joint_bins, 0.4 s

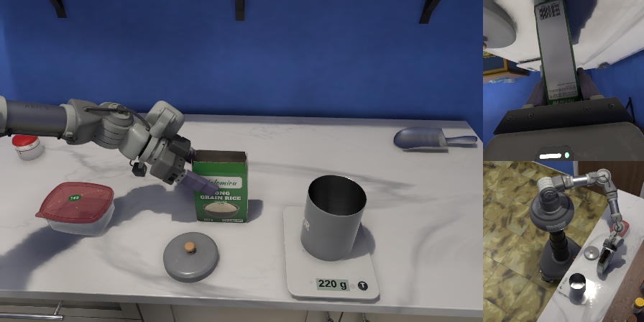R joints -90 88 -61 94 20 36 93, 483 255 111, 58 -58 -57, 71 71 0, 52. Torso joints 331. Camera 154 -195 628, 52 56 -65, 74 -68 0

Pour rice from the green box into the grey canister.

125 117 123 135 124 129 122 132 128
